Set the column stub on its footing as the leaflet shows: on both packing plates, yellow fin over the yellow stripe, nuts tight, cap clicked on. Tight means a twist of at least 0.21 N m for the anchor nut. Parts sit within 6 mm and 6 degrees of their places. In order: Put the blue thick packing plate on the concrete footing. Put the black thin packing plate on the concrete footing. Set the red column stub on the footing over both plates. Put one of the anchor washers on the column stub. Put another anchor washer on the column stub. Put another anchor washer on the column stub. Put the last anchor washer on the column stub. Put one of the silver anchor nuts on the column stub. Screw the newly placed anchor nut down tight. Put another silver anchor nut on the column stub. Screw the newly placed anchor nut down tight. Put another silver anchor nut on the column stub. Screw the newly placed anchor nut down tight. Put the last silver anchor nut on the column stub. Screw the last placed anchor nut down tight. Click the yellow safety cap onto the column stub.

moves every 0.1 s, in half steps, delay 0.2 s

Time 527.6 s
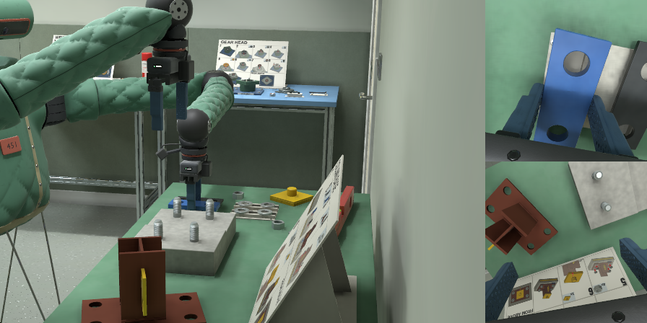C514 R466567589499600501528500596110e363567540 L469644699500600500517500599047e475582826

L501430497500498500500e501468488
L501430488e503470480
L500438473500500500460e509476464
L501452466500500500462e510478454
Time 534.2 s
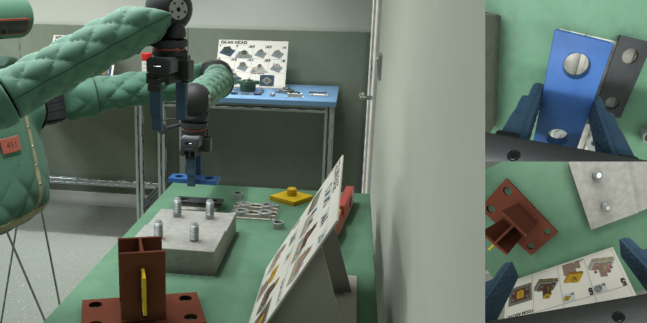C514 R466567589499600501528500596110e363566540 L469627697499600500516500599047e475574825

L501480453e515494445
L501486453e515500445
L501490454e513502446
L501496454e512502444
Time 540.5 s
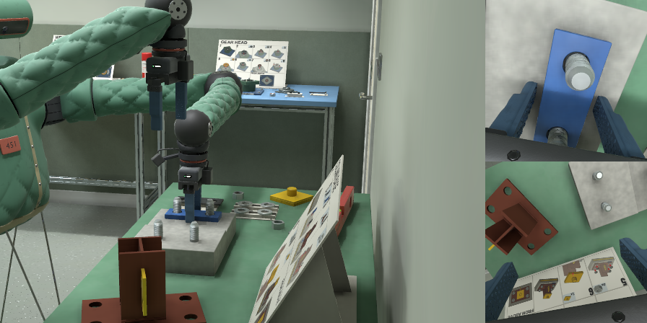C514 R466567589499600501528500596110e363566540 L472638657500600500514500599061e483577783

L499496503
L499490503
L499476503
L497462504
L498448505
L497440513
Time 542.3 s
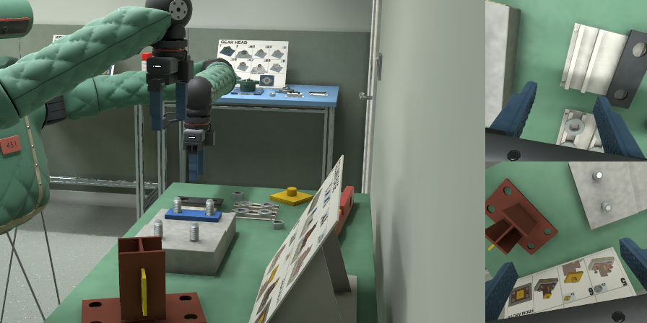C514 R466567589499600501528500596110e363566540 L471624695500600500514500599061e475572822

L497514578
L498530571
L499546546
L497554521
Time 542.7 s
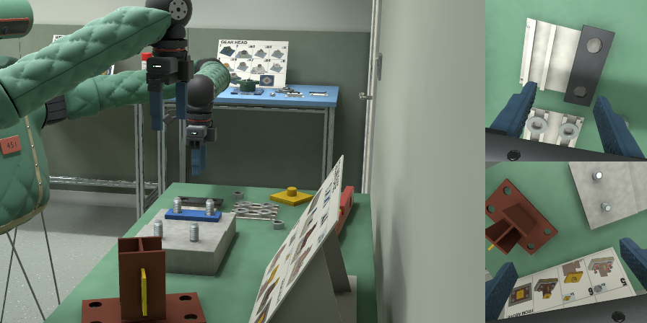C514 R466567589499600501528500596110e363567540 L471626713500600499514501599064e468574840

L497550504
L498540501e504518495
L498526501
L497514504
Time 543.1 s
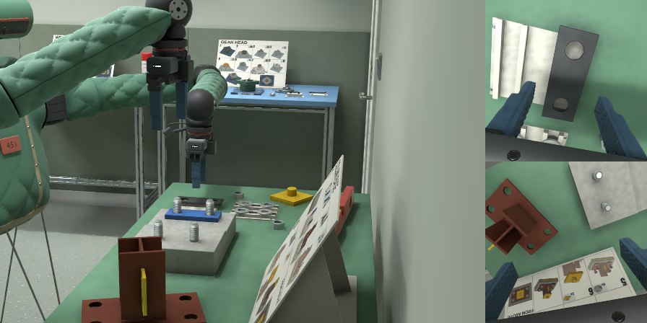C514 R466567589499600501528500596110e363567540 L471636719499600500515500599064e466581845

L499504503
hold
L498498501
hold
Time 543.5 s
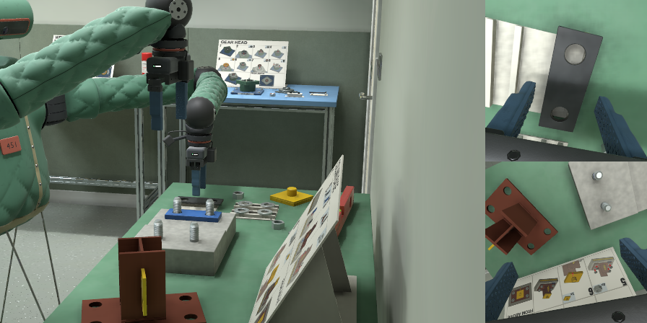C514 R466567589499600501528500596110e363567540 L471641719500600500514500599064e466582846

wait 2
L499502503
L497510504500500500497
L498518505
L498522505
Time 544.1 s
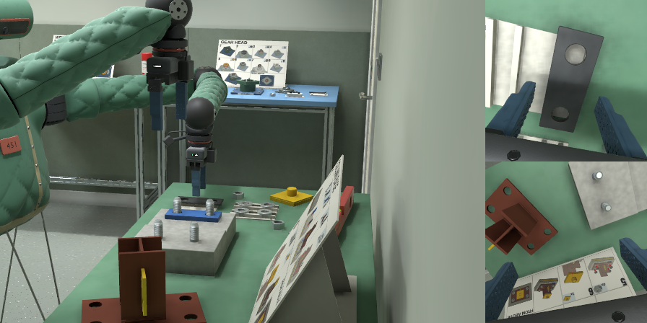C514 R466567589499600501528500596110e363567540 L471642719500600500514500599064e466583846

L497524504
L496524502502500499500
L496518502
L498512501
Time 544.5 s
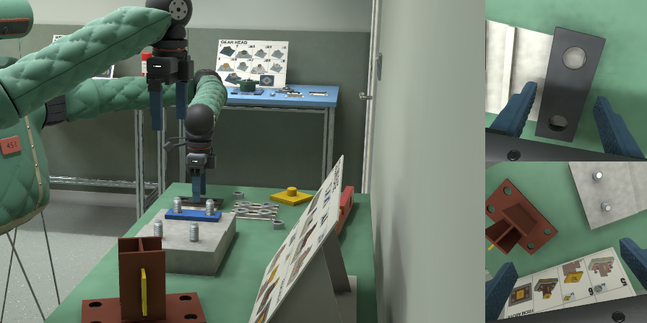C514 R466567589499600501528500596110e363567540 L471647719499600500514500599061e466585845

L499504503
L499500503
hold
L498498501499500498494
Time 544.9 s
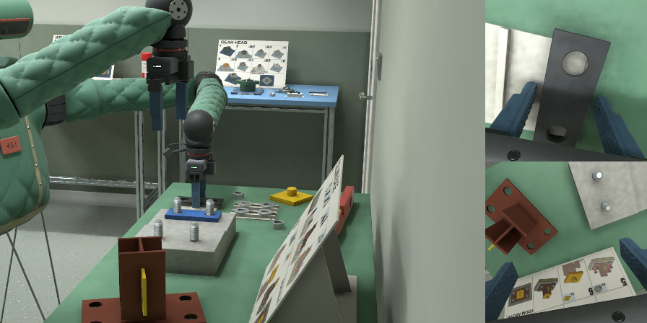C514 R466567589499600501528500596110e363567540 L471649719500600501514499599061e466586845

hold
hold
hold
L499496503500500500460
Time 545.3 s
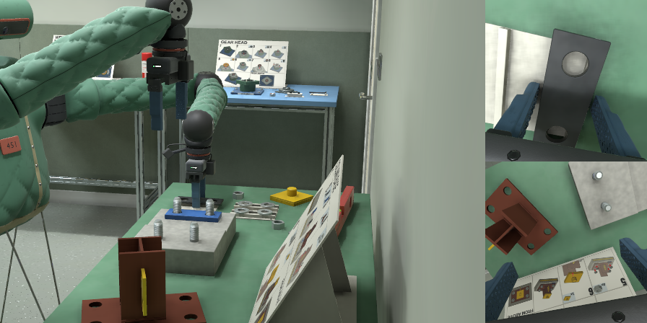C514 R466567589499600501528500596110e363567540 L471650719500600501514499599055e466586845

L499496503500500500460
L499498503500500500490
L498498501500500500490
L498498501500500500490
hold
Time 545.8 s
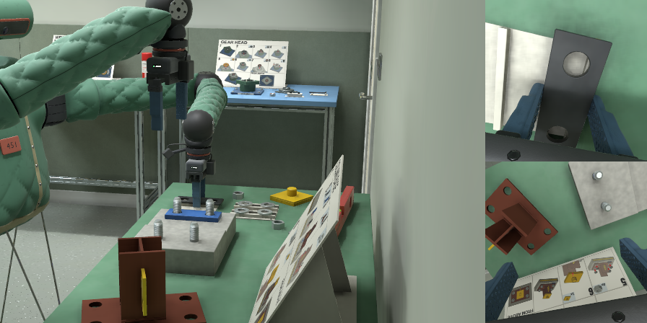C514 R466567589499600501528500596110e363567540 L471650719500600501514499599047e466586846

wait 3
L499494503
L499490503
L499484503
L498480501
L496480502
L497480504
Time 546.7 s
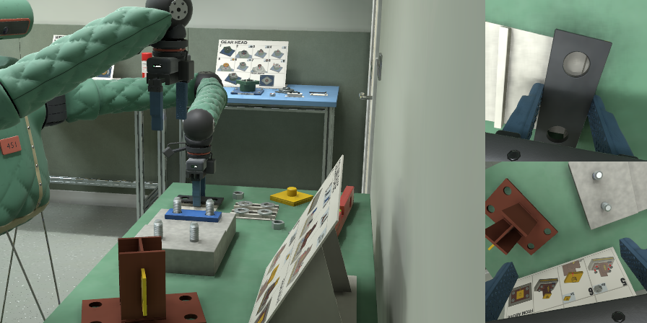C514 R466567589499600501528500596110e363567540 L471648719500600501514499599047e466586846

L499482503
L499486503
hold
hold
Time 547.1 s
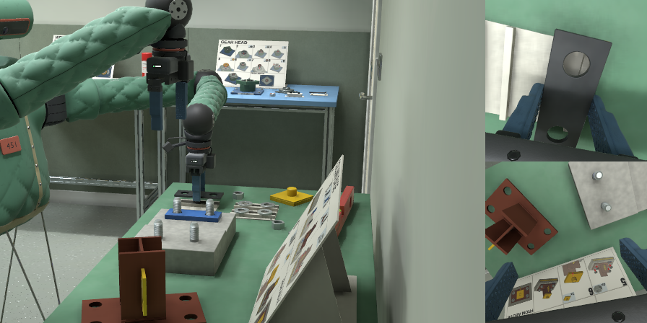C514 R466567589499600501528500596110e363567540 L471645719500600501514499599047e466584846

hold
R497498499500502500500e506494504 L498494501
R495498496500504500497e501490502 L498490501
R493498490500510500500e496488500 L498484501
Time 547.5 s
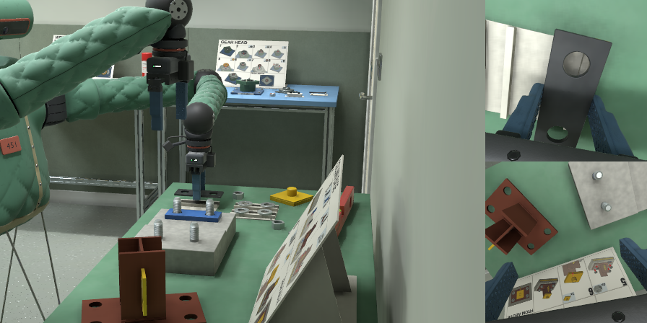C514 R466567589499600501528500596110e363567540 L471644719500600501514499599047e466584846

R493500486500514500493e493490499 L499482503
R492502479499518498500e486484498 L499478503
R491504473500520500494e479478497 L498472501
R488502468500522500500e477476498 L498466501
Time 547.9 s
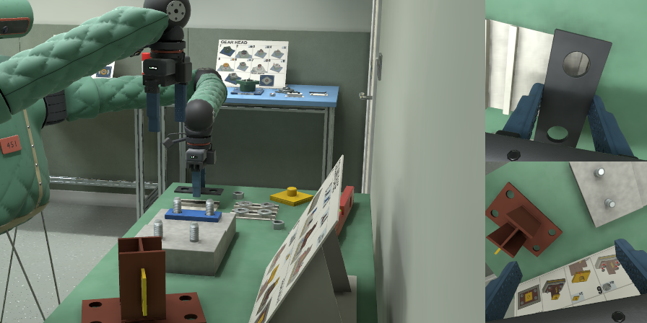C514 R465568586499600501536500593100e359564539 L471642720500600501514499599047e466583846

R487504462500522500494e474478497 L498462501e503484496
R487504457499522498500e474480497 L497456504e502482495
R486504455499522498493e476482497 L499450503e500480496
R484506454500522500500e482494496 L498448496e503482487
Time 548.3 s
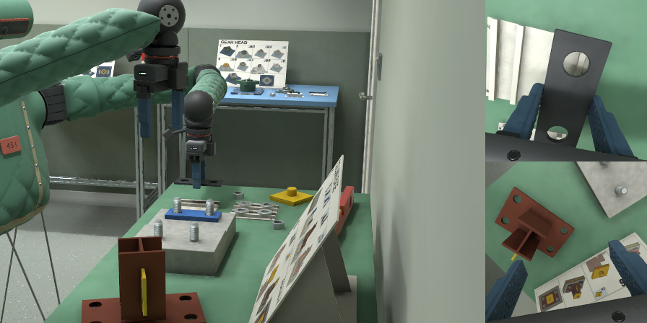C514 R463570578499600501551500586088e352559538 L471635719500600501514499599047e466580846

R485506454500522500494 L497446486e511482477
R488510454500522500500 L498450470e518480464
R489512456500522500494 L496460457e523482452
R490516458500522500500 L494472445e528486436
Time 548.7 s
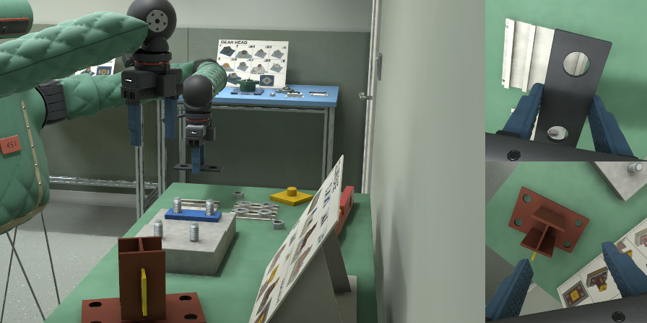C514 R460572567499600501564500577075e345557536 L471624717500600501514499599047e466575844

R487520462500522500493 L494482440e529492434
R487524466498522501500 L494490440498500501500e526494433
R489528470497522499494 L493494443
R493532477499522498500 L495496442
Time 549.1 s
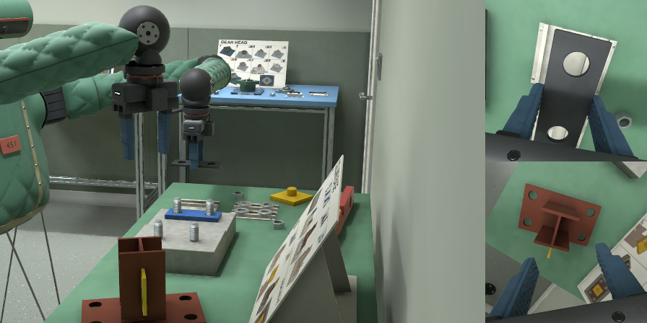C514 R458577558499600502576500565062e340560534 L470620705500600501514499599047e471571833

R494538483500522500494 L495498442
R495546489500522500500 L493498438
R496546497500522500494 L494498440
R498542501500522500500 L494496440e517498431
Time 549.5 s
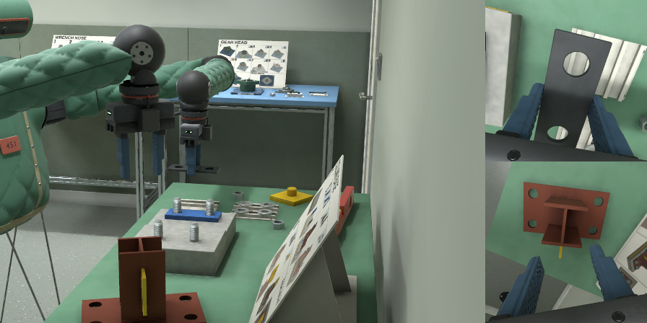C514 R457585552499600501586500551050e336563533 L469620691500600501514500599047e476570820

R498542505500522500500 L493494438e515496427
R498538505499522498500 L493494438e514502430
R498532505499522498500 L494496440e512506431
R498522505500518500500 L495494442e509502435
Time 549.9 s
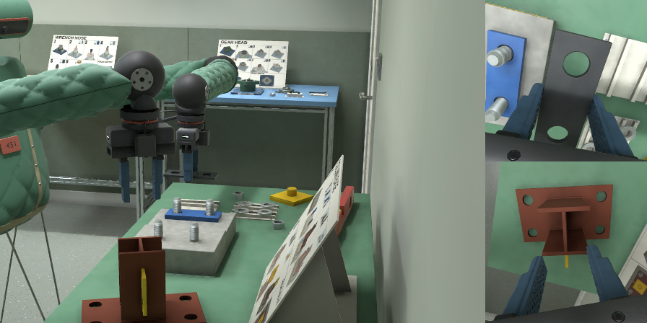C514 R457595552500600501593500536044e335567532 L468620677500600500514500599047e479568806

R499516507500516500500 L497494441e508500431
R500508504500512500500 L497494441
R497504504 L494496440
R496500502500502500500 L495496442
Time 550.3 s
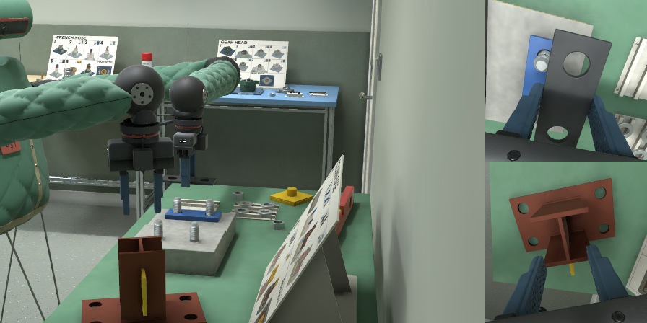C514 R457601553500600501597500523044e334569531 L468620664500600500514500599047e481568792

L495494442
L494494440
L496496439
L497496437
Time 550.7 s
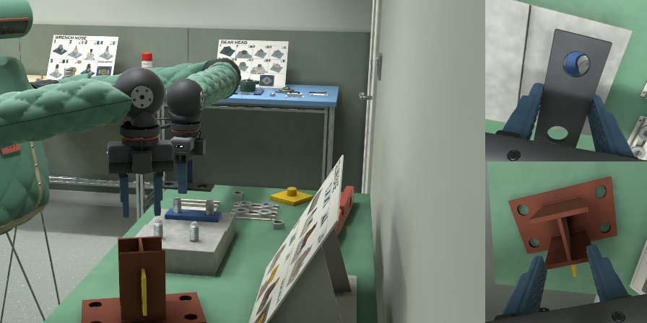C514 R457601552500600501598500522044e333569531 L467620651500600501514499599047e481567779

L495494437e493502429
L494494440e491502430
L493494443e491506433
L492496445e489508429
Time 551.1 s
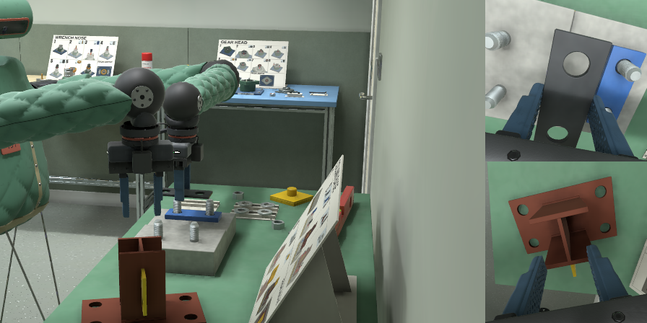C514 R457601552500600501598500522044e334569531 L467620637500600501514500599047e481567765

L495496446e488508432
L495496451e488508441
L493498456
L494500462
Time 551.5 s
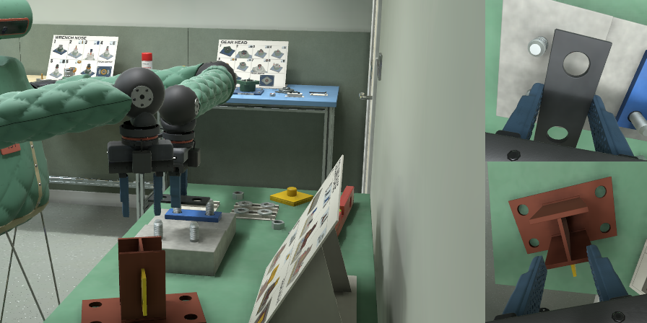C514 R457601552500600501598500522044e334569531 L466620623500600501514500599047e478567750

L494502467
L495504478
L497508486
L499512494
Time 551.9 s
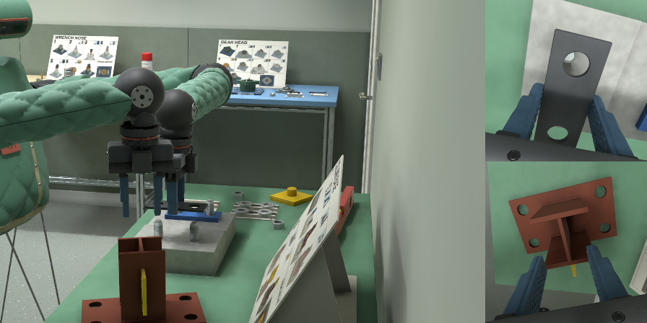C514 R457601552500600501598500522044e334569531 L465621616500600500514500599047e476567744

L500512500
L499506503
L500502504
hold
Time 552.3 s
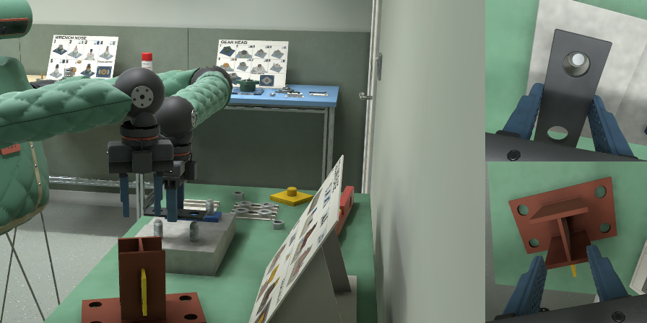C514 R457601552500600501598500522044e334569531 L465624614500600500514500599047e476569741

hold
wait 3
R498492505
hold
hold
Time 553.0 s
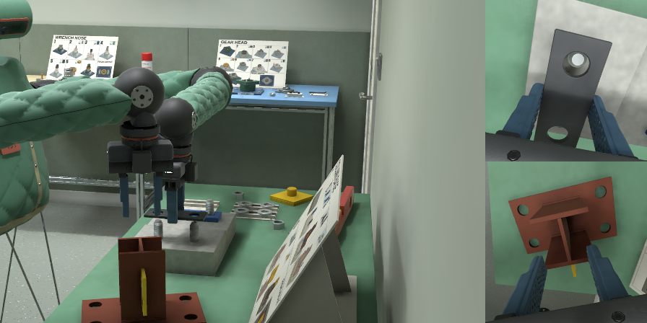C514 R457601552500600501598500522044e334569531 L465625614500600500514500599047e476569741

R497496504
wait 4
L497498504
L497500504
L497502504
